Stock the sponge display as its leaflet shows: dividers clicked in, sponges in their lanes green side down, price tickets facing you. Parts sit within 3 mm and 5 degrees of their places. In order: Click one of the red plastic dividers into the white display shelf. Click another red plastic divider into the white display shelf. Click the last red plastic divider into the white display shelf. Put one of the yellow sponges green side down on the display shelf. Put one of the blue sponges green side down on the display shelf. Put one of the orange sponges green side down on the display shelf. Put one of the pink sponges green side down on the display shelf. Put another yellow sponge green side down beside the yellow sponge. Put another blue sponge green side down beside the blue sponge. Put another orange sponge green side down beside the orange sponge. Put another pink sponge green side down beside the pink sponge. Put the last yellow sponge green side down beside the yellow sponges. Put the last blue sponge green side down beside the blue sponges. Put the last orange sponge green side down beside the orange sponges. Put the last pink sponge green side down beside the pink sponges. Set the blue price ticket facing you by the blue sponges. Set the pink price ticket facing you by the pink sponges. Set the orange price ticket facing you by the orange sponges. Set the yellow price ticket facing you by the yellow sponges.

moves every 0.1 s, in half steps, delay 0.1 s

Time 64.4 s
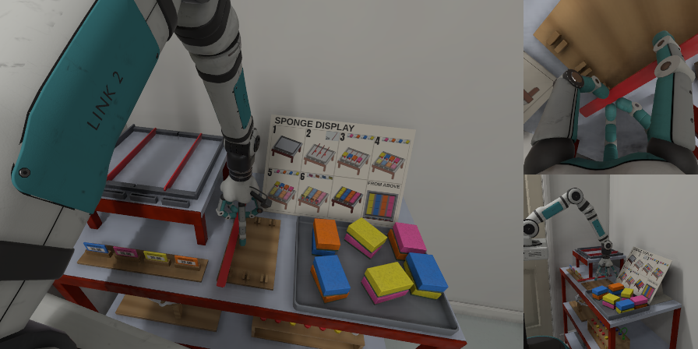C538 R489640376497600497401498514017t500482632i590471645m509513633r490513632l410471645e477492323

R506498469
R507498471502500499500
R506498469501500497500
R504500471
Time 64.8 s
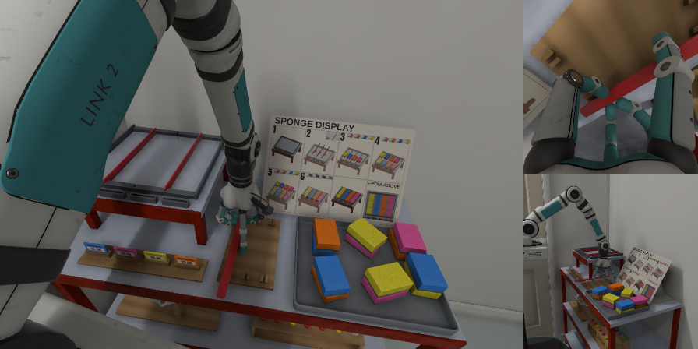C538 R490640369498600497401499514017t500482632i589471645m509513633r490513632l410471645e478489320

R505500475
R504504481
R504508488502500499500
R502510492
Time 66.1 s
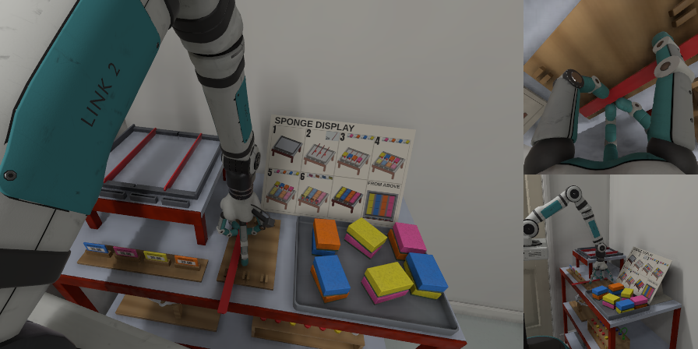C538 R491643364499600498401500514017t500482632i589471645m509513633r490513632l410471645e479490320

R502504499
R502504499
R501504497m500496497r499497499
R501502497
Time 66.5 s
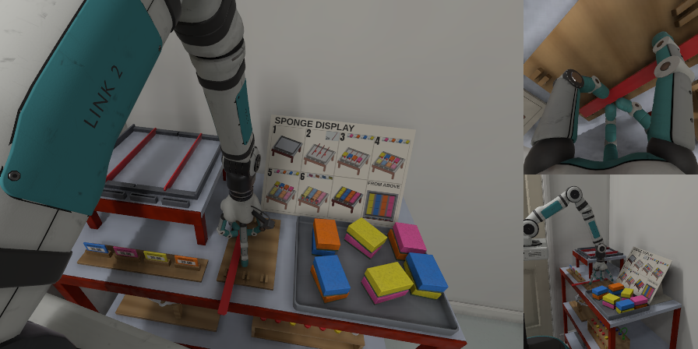C538 R491644364499600498401500514017t500482632i589471645m509513633r490513632l410471645e479491321

hold
hold
R501502497m500497499r500498500
Rt500501499m500499500r500499500
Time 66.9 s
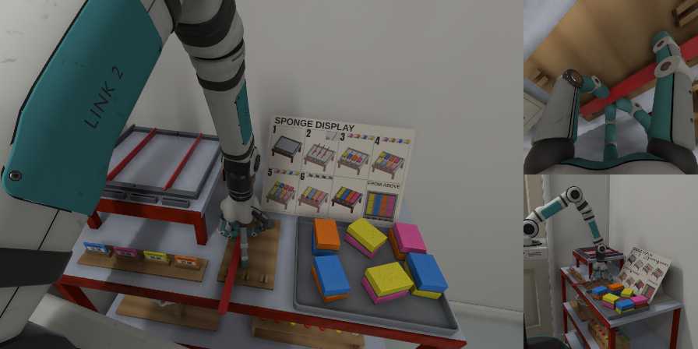C538 R491645364500600498401500514017t500482632i590471645m509513632r490513632l410471645e479491321

R501500497t500499500m500501500r500501500
Rm501501500r499501500
Rt500499500
Rt500498500m501501500r499502500
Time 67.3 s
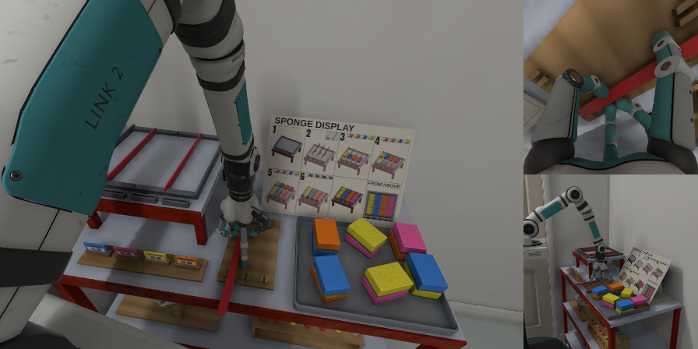C538 R491645364500600497401500514019t500481633i590471645m510514633r490514632l410471645e479491321

Rt500496500m502503500r498503500
Rm503504500r497504500
hold
hold
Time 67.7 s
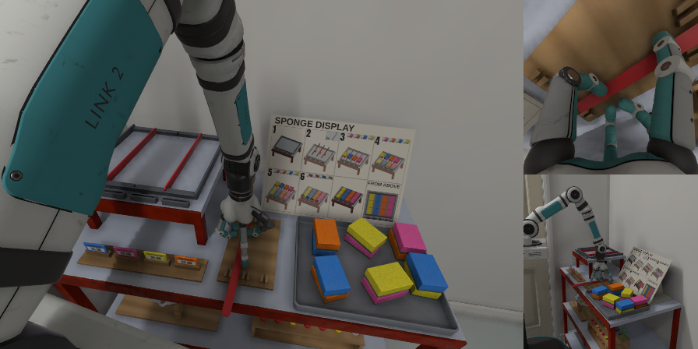C538 R491645364500600497401500514026t500478633i590471645m512516632r488517632l410471645e479491321

hold
hold
R501496497
R501490497t500499500i504499498m501502500r499501500l496499498
R501482497504500499500t500497500i509497495m502503500r498503500l487496492
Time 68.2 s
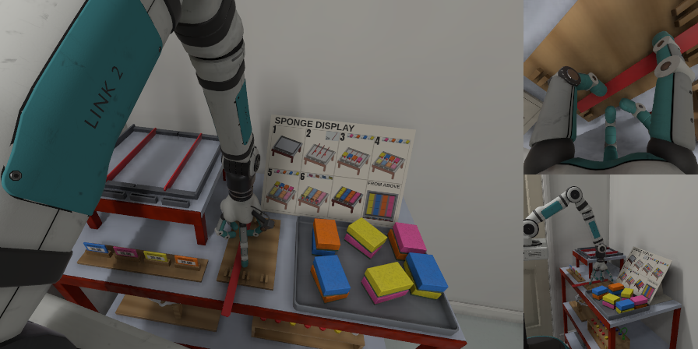C538 R491644364500600498401500514029t500477632i590471645m513518633r487518632l410471645e479490321

R502476496i516495490m502503500l484494489
R503476486i515495490l484494489
R502482474503500501500i514496490m501501500l489496492
R500490464i509497492l492497494
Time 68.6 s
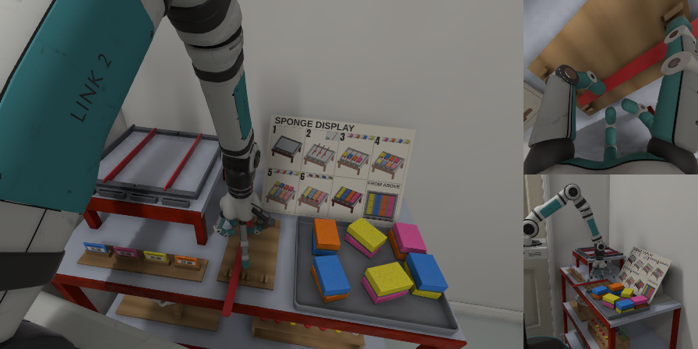C538 R491640362500600499401500514035t500474633i605466636m515521633r485520632l393465634e478487318

R499494455500500500500i506498495l496499496
R498498453
R497500456i503499497l498499498
R499500460i502499498
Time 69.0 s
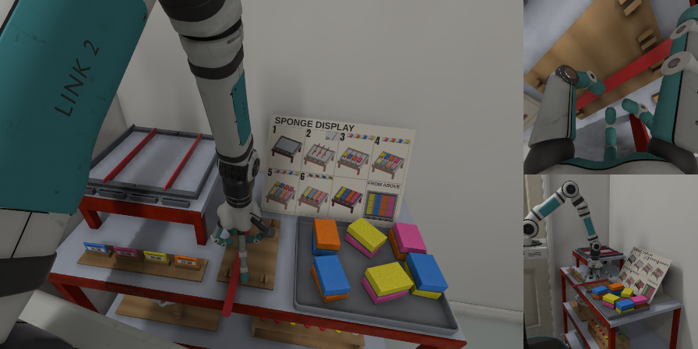C538 R491639353500600500401500514035t500474632i612464630m515521633r485521632l391465633e479483315

R500498464
R500498468l498500498
R499502474
R500508483
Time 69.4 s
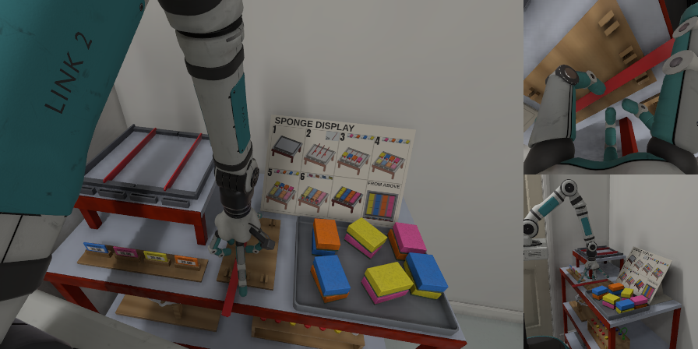C538 R490639346500600500401500514035t500474632i613463629m515521633r485521632l388463630e479481312

R500512493l498499498
R501510497
R501506497
hold
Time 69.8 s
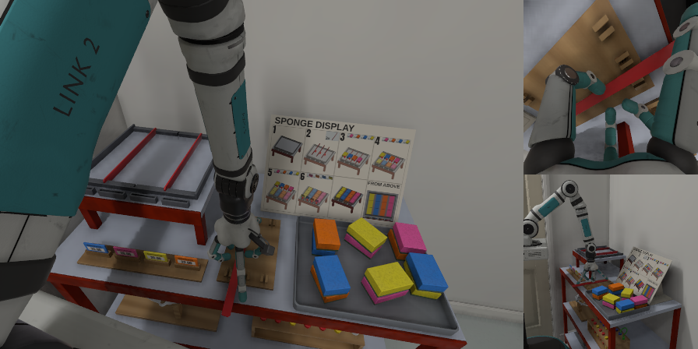C538 R490642345500600500401500514035t500474632i613463629m515521633r485521632l388463630e480483314

hold
hold
R502498499501500504500t500503500m498498500r502498500
R502500499501500509500t500502499i499500501m499498499r501499499l501500501
R503502498501502512500t500501500i500501500m499499500r501499500l500501500
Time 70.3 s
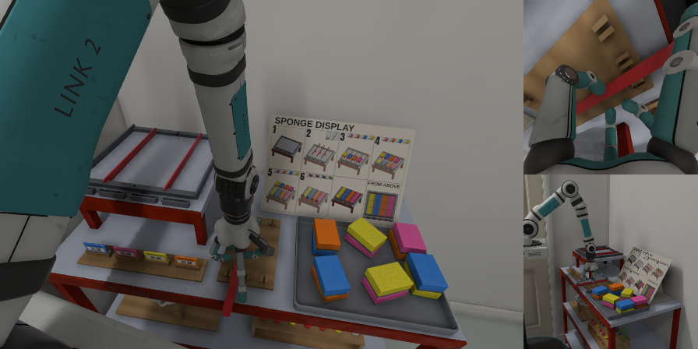C538 R490642345498600500401498514033t500476632i613463629m515520633r485520632l387463629e481483313

R503504498503502515500i500501500m500499500l500501500
R502504496503500519500t500502499i499501501m499498499r501498499l501501501
R502504496503500522500t500499500i502499498m500499500r500500501l498499498
R502504499505500521500t500502499i502499498m499498499r501499499l498499498
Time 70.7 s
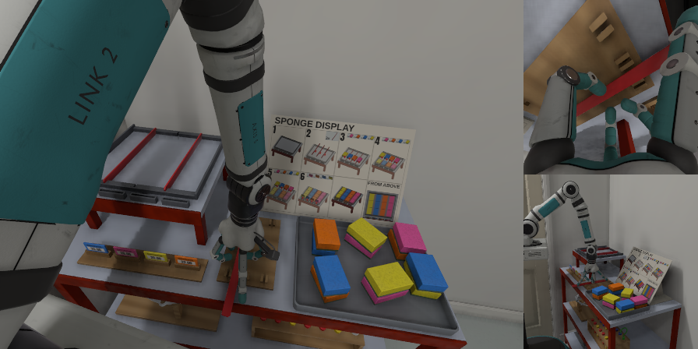C538 R490643345488599501402488515031t500476632i610465632m514519632r486519632l390465632e485484313

R503506501505500521500t500500501i503498497m500500501r500500501l497498497
R503508498503500515500t500501500i502499498m499499500r501499500l498499498
R502508499503500508500t500500501i502499498m500501501r500500501l498499498
R498506497
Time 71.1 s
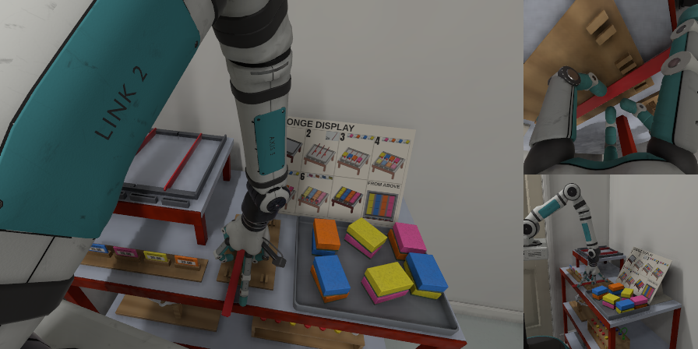C538 R490644345474596504405473514029t500477632i612464630m513518632r486519632l388464630e492488313

R498504497
hold
R501504497
R499504498499500503500t500499501
